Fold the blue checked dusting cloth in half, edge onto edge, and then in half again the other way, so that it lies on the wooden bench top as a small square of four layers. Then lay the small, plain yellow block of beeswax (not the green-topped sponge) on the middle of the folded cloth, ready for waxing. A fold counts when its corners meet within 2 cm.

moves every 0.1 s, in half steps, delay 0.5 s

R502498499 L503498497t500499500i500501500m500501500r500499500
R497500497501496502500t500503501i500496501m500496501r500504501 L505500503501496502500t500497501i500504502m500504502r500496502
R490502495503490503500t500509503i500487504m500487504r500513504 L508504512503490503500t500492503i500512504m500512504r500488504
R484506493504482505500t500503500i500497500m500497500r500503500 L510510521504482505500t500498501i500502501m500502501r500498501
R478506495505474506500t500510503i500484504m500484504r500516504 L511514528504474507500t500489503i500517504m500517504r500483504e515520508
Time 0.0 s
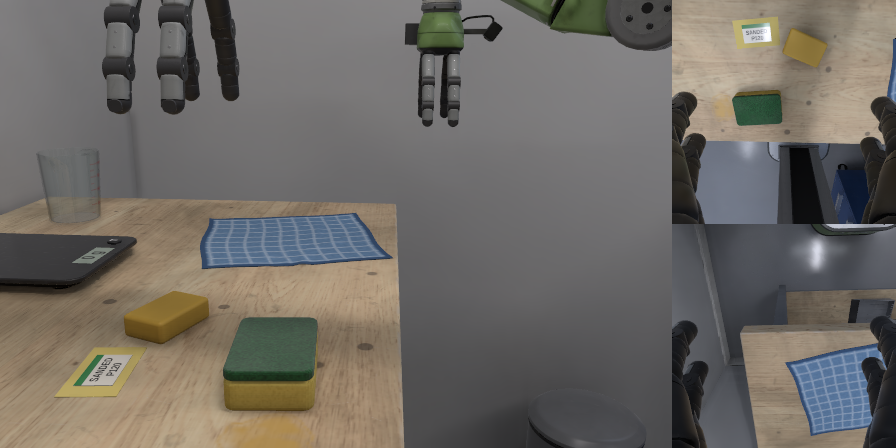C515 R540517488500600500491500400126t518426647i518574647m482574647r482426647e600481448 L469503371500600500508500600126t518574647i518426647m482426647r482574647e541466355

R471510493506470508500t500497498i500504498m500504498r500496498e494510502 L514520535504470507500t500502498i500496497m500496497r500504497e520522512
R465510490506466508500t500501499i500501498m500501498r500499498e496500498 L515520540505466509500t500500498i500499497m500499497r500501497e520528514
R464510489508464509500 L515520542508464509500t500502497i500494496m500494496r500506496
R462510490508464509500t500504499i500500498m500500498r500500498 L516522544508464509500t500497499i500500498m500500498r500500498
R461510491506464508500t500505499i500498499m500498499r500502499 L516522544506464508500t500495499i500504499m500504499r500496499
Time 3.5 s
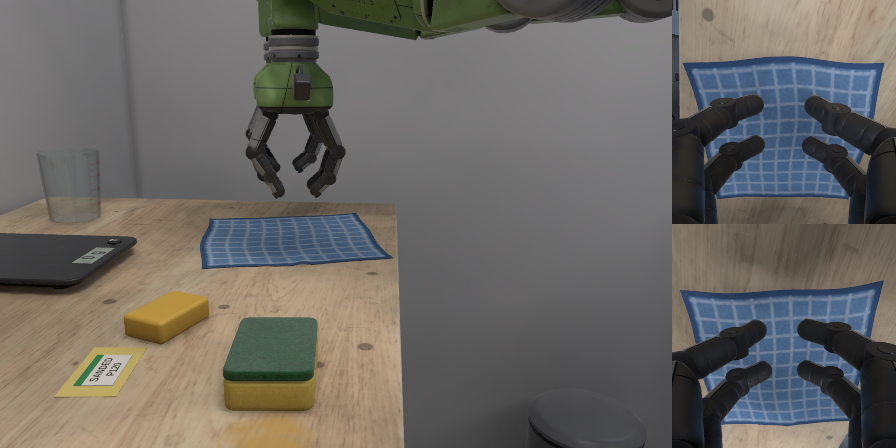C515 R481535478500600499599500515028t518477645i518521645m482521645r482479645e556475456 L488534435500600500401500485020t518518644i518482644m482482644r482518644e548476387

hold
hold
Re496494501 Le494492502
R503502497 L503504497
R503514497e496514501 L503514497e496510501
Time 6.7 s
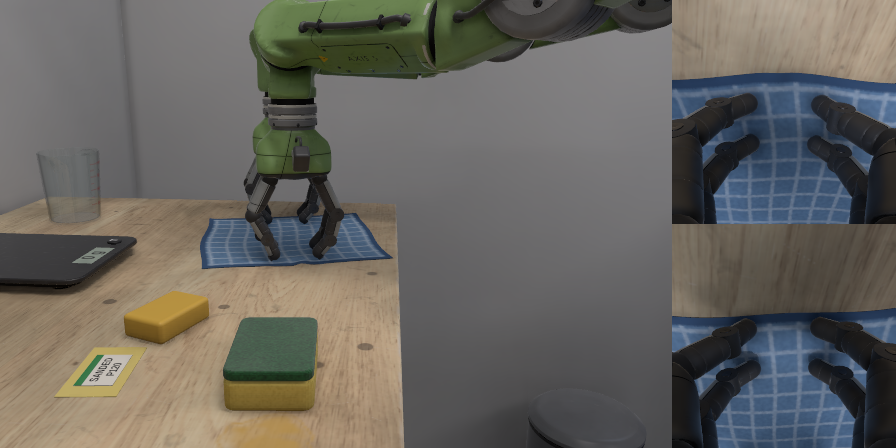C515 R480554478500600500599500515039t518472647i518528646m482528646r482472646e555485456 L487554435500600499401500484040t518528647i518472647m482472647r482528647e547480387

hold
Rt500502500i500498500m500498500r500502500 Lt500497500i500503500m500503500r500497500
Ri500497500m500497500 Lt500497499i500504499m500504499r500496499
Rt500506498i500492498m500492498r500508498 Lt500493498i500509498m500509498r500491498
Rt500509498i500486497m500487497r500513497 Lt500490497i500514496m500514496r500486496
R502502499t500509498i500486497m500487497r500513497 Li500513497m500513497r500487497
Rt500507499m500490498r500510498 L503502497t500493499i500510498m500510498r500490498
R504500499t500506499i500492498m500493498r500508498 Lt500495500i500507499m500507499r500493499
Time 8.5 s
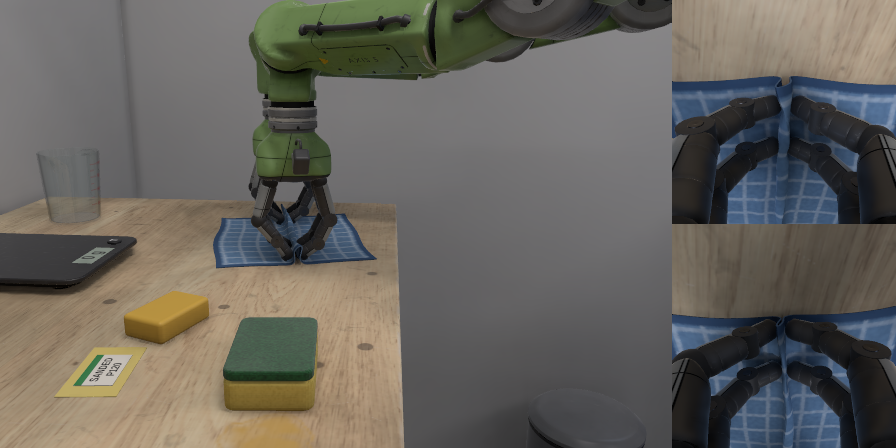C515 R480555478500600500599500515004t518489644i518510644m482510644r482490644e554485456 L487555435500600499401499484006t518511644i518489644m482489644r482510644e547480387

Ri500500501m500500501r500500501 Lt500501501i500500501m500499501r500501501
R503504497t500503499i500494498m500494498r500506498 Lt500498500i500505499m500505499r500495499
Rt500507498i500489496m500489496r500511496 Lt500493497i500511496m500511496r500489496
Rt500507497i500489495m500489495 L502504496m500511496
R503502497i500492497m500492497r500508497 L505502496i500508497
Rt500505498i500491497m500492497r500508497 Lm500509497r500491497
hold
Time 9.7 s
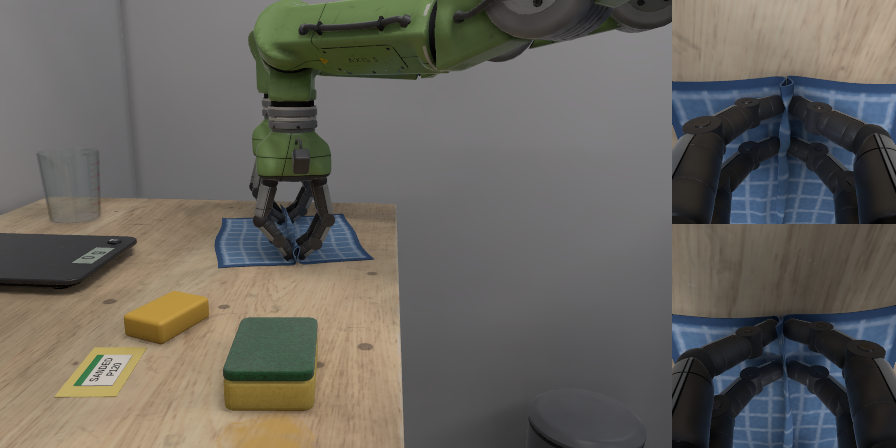C515 R480554478500600500599500515000t518490645i518507645m482508645r482492644e554485456 L487555435500600500401500484000t518509644i518493644m482492645r482508645e547481387

R499448496498502513500 L497448497500500513500
R492434494497500515500 L493432495499500517500
R479424494497500518500t500507497r500509496 L481420493497500518500m500510496r500490496
R469424495496500520500m500490496 L468420493497500518500
R461432494497500518500 L459430493496500517500
R459444495499500514500 L461446491496500514500i500509496
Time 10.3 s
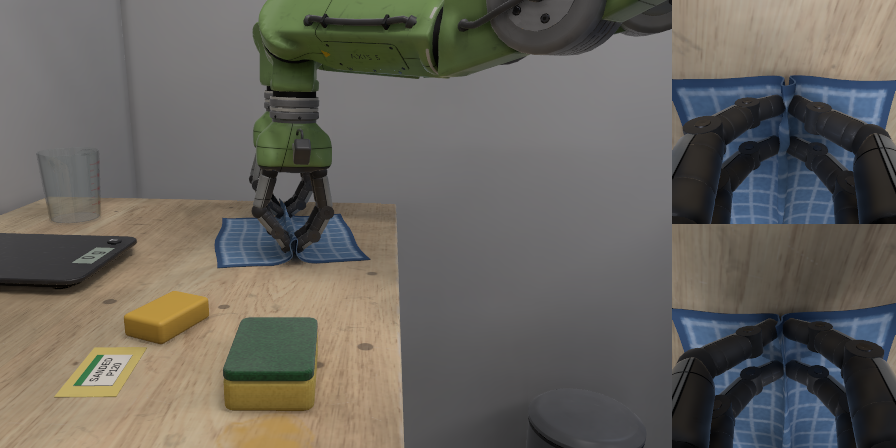C515 R480549478494600499599506515000t518490645i518507645m482508645r482493645e558486456 L486549434494600499401494484000t518509645i518493645m482492645r482508645e550485385

R468460493498500510500 L468460493496500511500
R479470494498500507500 L479472494499500508500
hold
R503492497500500503500 L502494496
hold
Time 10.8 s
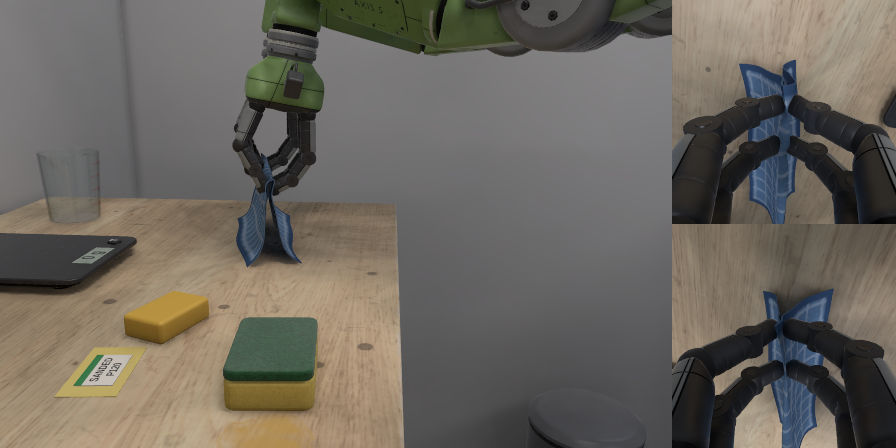C515 R471531477479598497597521515000t518490645i518507645m482508645r482493645e557482456 L477531433479598497403479485000t518509645i518493645m482492645r482508645e549482386

hold
hold
hold
hold
hold
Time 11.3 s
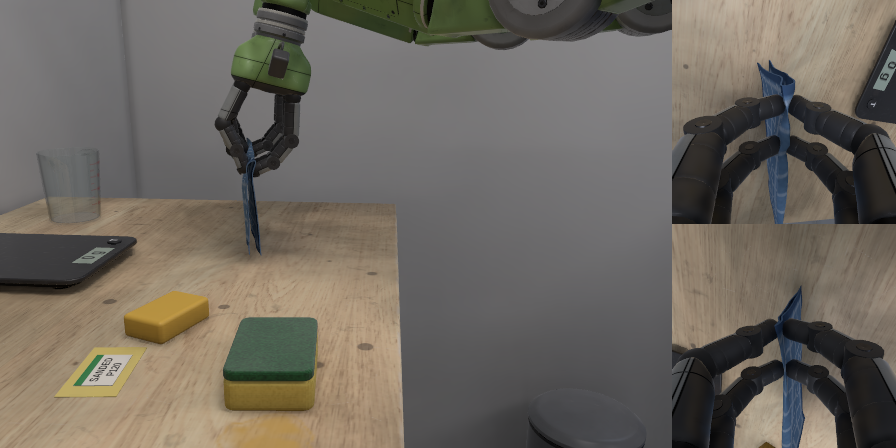C515 R468528477476597496596525514000t518490645i518506645m482508645r482493645e556481457 L474527432476597496404475485000t518509645i518493645m482492645r482508645e548480387

hold
hold
hold
hold
hold
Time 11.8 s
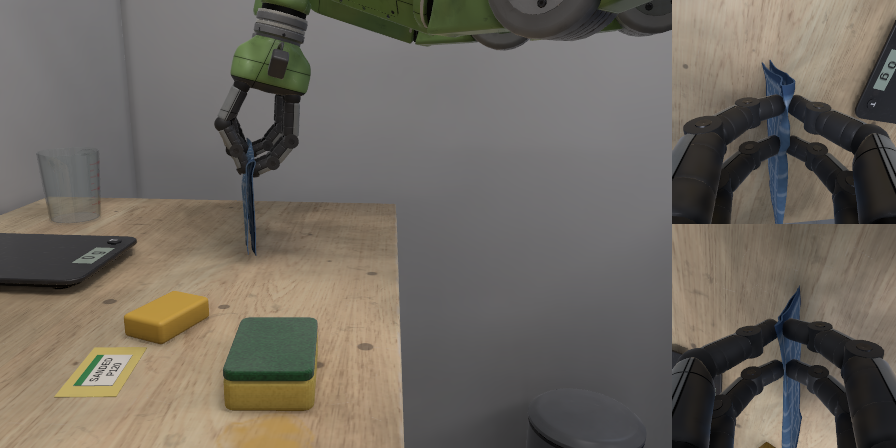C515 R468528477476597496596525514000t518490645i518506645m482508645r482493645e556481457 L474527433476597496404475485000t518509645i518493645m482492645r482508645e548480387

hold
hold
hold
hold
R516504500501500504500 L517504499498500504500
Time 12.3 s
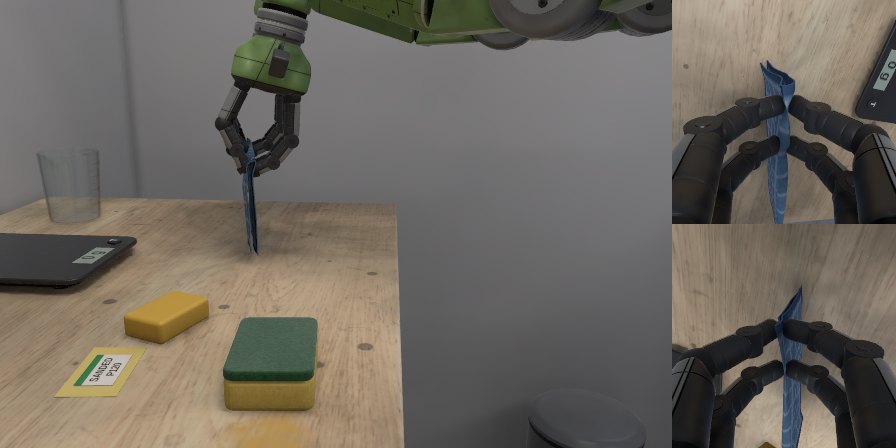C515 R468528477476597496596525514000t518490645i518506645m482508645r482493645e556481457 L474527433476597496404475485000t518509645i518493645m482492645r482508645e548480387

R531512502499500508500 L533514501498500510500
R548520504498500513500 L549522502499500514500
R558522506499500517500i500491496 L561526506499500517500
R565530508497500518500 L566532507496500517500
R566536509496500517500 L565538508496500517500
R565542508497500515500 L563544506497500515500
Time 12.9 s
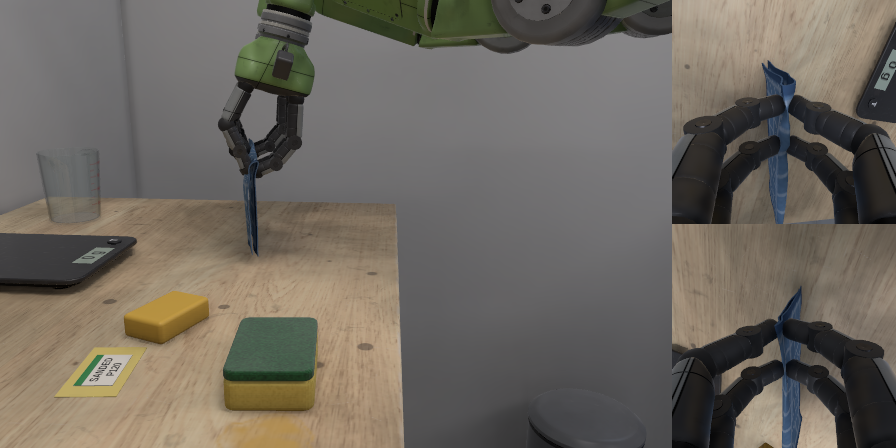C515 R470529477473596496595527514000t518490645i518506645m482508645r482493645e560484456 L477529433473596496405472485000t518509645i518493645m482492645r482508645e552484386

R565544508499500514500 L562548505499500514500
R565544508499500511500 L562546505499500511500
R562542508499500508500e558552485 L562542505498500510500e526518491
R555538509498500507500 L556536504498500507500
R545532506500500506500 L548532504500500506500
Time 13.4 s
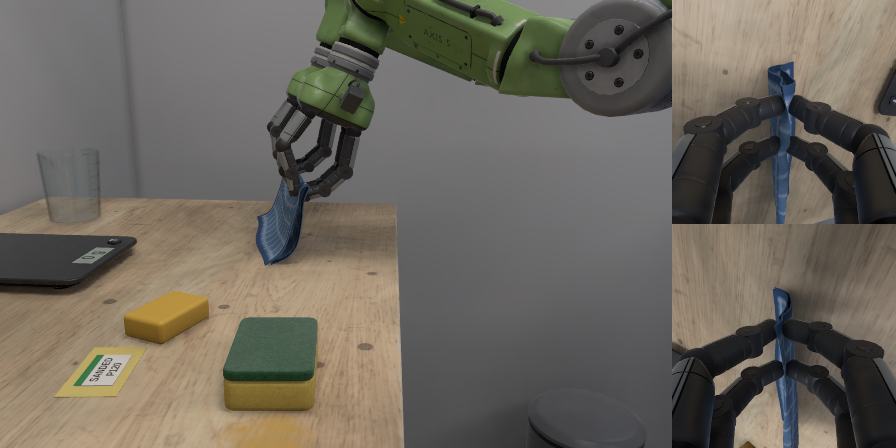C515 R486537480458591493590542513000t518490645i518506645m482508645r482493645e581498453 L493538435459591494410458486000t518509645i518494645m482492645r482508645e568499383

R535524504500500503500e516524494 L537524503500500506500e522524492
R527516501500500503500 L527516501
L514506498
hold
R502498499
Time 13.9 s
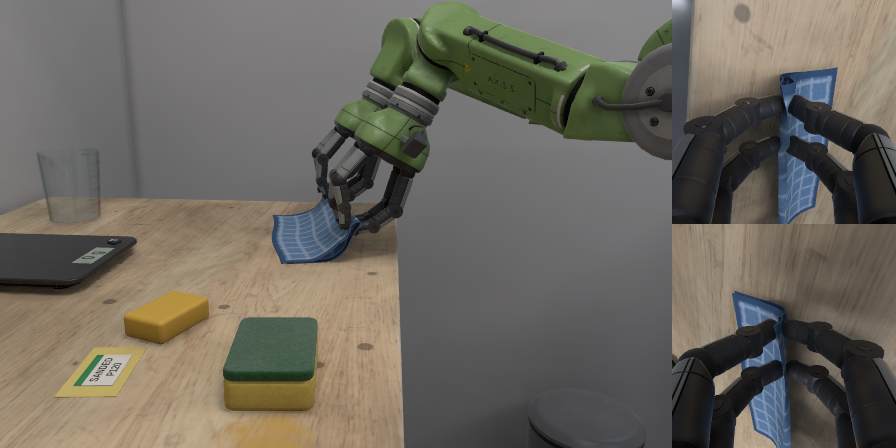C515 R500548482451587492586549513000t518490645i518506645m482508645r482493645e596511449 L507548437451587493414451486000t518509645i518494645m482492645r482508645e579506379

hold
hold
Lt500493498
Rt500505498i500494497m500493497r500506497 L502500499t500496498i500506497m500507497r500492496
Rt500499500i500502500m500501500r500498500 Lt500502500i500498500m500499500r500501499
